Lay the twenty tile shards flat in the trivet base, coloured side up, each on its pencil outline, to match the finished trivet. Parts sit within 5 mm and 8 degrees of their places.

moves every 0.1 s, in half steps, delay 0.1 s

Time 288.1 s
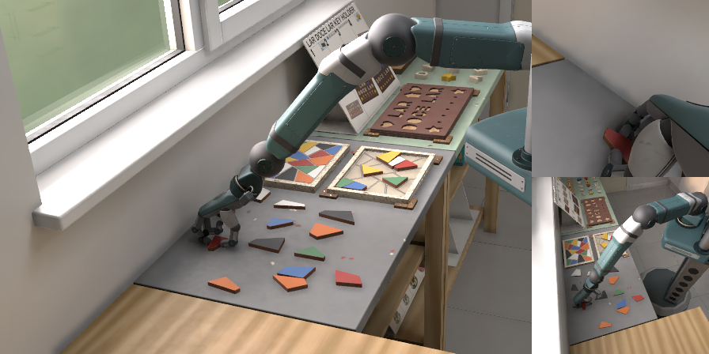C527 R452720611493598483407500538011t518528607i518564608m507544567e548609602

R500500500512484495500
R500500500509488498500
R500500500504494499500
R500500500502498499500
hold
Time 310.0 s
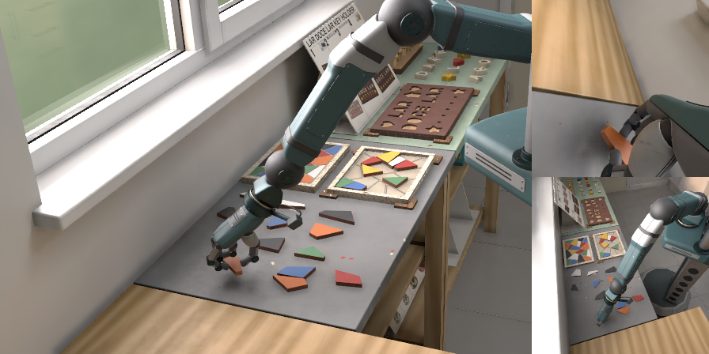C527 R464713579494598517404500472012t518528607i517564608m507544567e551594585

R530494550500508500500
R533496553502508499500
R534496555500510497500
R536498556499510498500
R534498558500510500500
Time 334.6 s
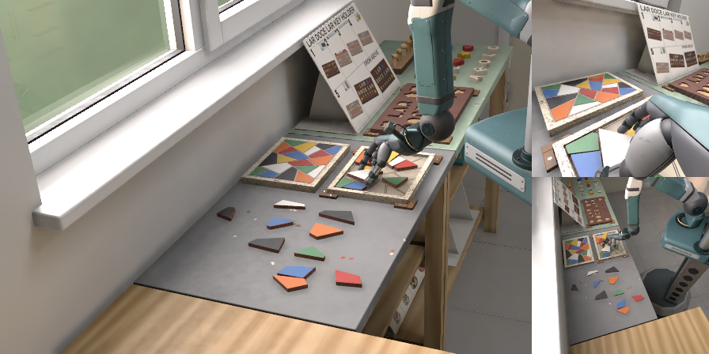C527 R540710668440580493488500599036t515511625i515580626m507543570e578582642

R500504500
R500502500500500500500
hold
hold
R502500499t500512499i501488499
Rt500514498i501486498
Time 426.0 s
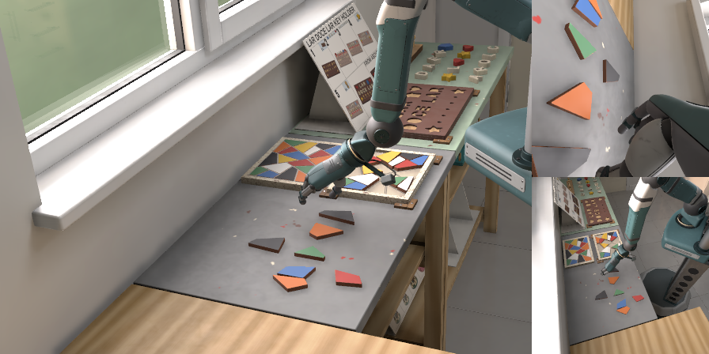C527 R508705631480582553406499467036t515512624i515582625m506544574e565574611

R426504427508474503500
R427504428508476503500
R428506430508476503500
R438512437507480505500
R450518448505486503500
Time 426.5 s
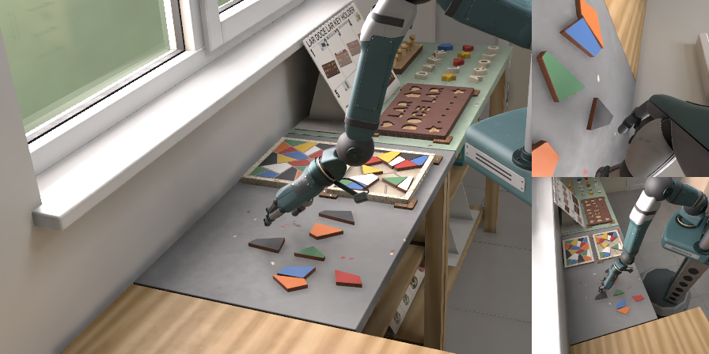C527 R487707613466577554416500446036t515512624i515582625m506544574e559580600

R468522467501492502500
R484526482500496500500
R495518491
R499506496
hold
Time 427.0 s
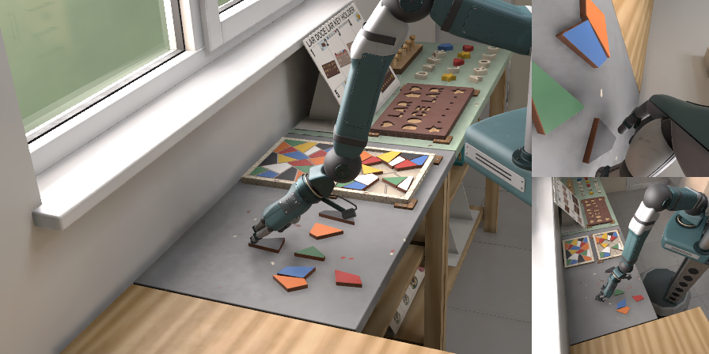C527 R481712607462576553419501441036t515512624i515582625m506544574e554587596

hold
R499504498
R497508497
R499510498
R498512501
R498510501
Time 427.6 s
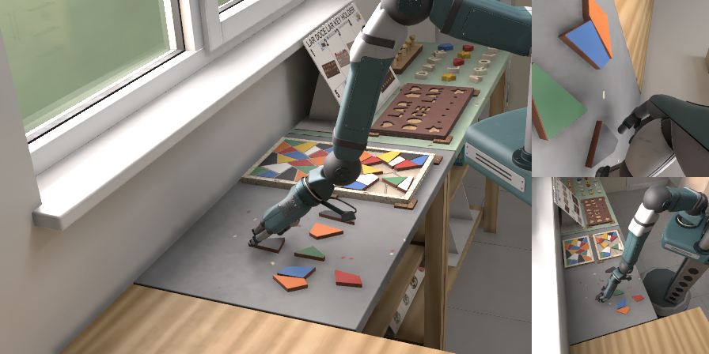C527 R481713606462576553419501441036t515512624i515582625m506544574e554588596

R500506500
R500502500495504497500
R498498501489508494500
R498496504485514492500
R498498504481518490500
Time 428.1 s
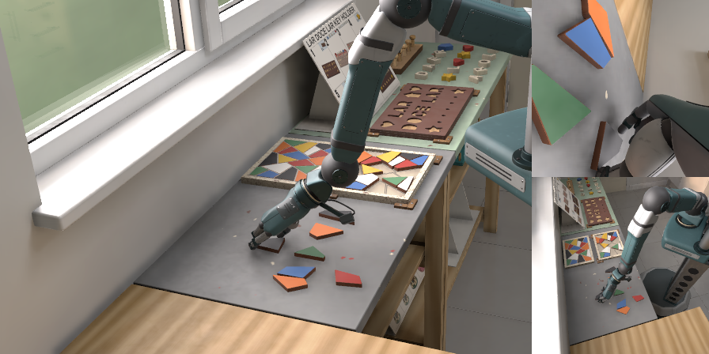C527 R480715607466579551417500444036t515512624i515582625m506544574e553589596

R498498504480520489500
R497496503480520489500
R497496503480522489500
R498498504478524490500
R498498507479524491500
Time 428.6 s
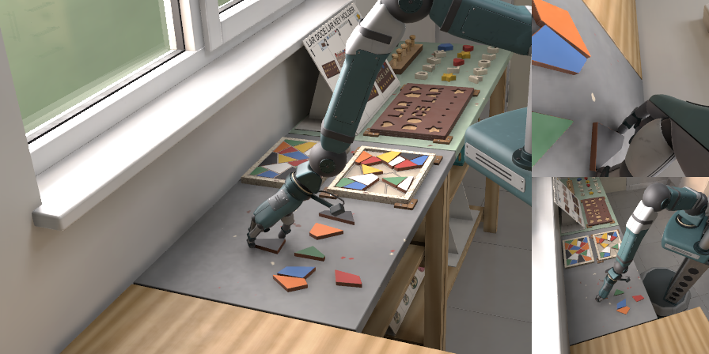C527 R480715607483590539408500460036t515512624i515582625m506544574e554587597

R500498506481524493500
R500498506480524496500
R500500506480524496500
R500500506480526496500
R501500504480526499500
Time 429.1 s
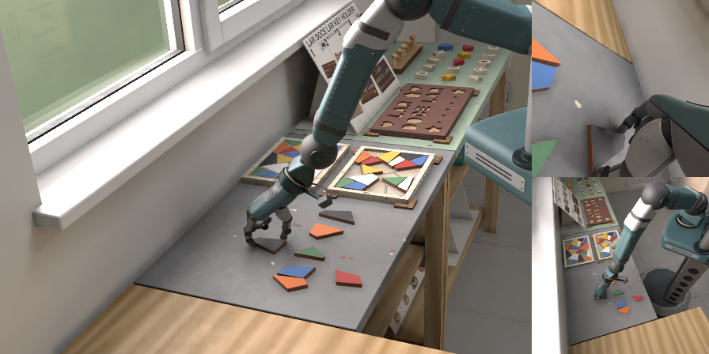C527 R480715608496597524402500482036t515512624i515582625m506544574e555587599

R501500504482526500500
R500500506482526500500
R501500507482526500500
R502500506482526500500
R504500505483526502500
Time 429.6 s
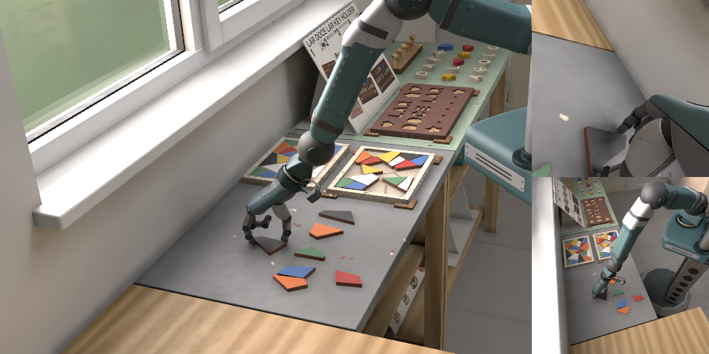C527 R481715609500600506400500507036t515512624i515582625m506544574e555587601

R504500505483526504500
R504500505483526504500
R504500505483526504500
R503500503482526507500
R503500503482526507500
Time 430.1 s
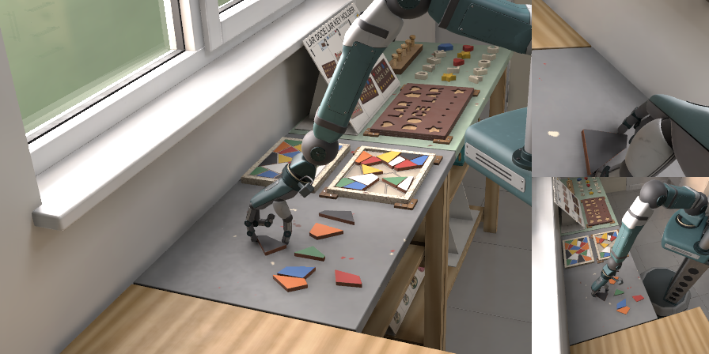C527 R481715609496599489405500531036t515512624i515582625m506544574e555587602

R503500503482524507500
R501500502482524510500
R500500500482524510500
R500500500481524511500
R500500500482522513500
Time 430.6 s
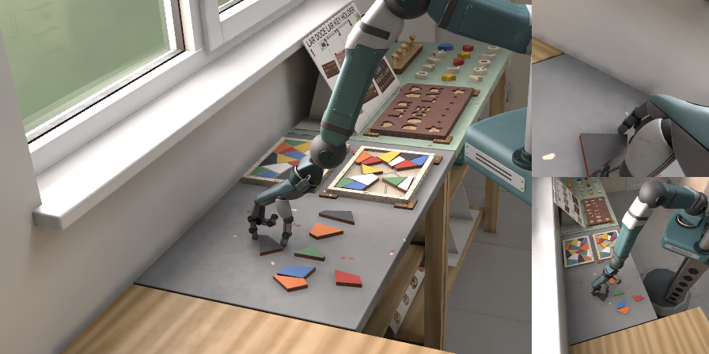C527 R481715609484595474415500553036t515512624i515582625m506544574e555587603

R500502500485518510500
R497500500490512506500
R494500500
R496500498
hold
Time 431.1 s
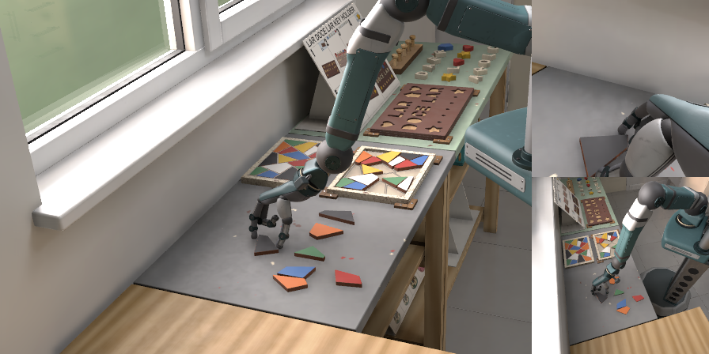C527 R480715608473590467423500564036t515512624i515582625m506544574e554589603

hold
hold
R500494500
R500488500
R502484499
R500482500
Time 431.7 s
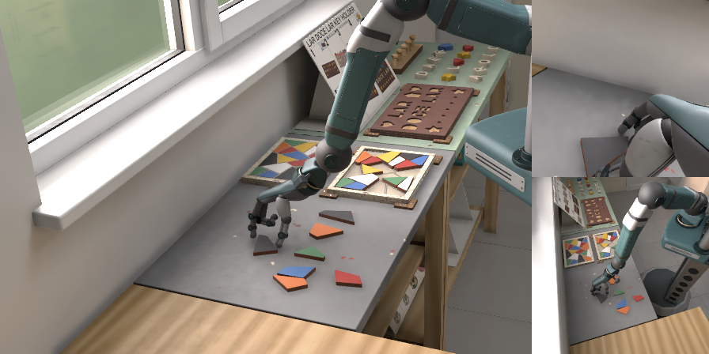C527 R480714608473590467423501564036t515512624i515582625m506544574e555588603

R500488500
hold
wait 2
Rt500497501i500504501
Rt500490501i500511501
Rt500482500i500518499
